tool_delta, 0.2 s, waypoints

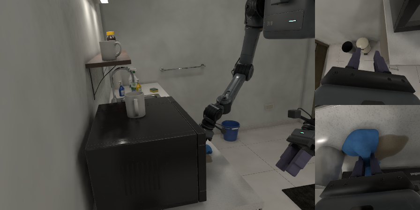R 167 570 1016, -38 92 2, 17 9 -98, 20. L 344 389 544, -67 70 -26, -3 31 95, 40. Base. Camera 1509, -2 30 95, 100 8 0

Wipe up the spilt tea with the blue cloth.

R500528499492499502492 L500500499 B500500500
